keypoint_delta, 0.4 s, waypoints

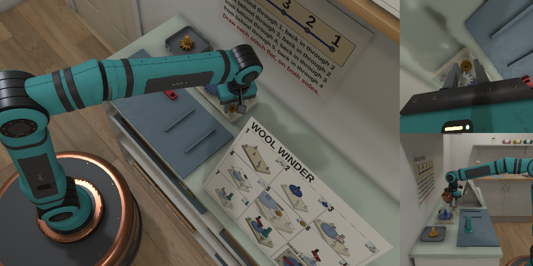R 145 944 561, 0 100 0, -96 0 -27, 34. Base. Camera 1001, 4 90 44, 100 -4 0

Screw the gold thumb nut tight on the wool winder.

R500499500466501536533501464 B500500500
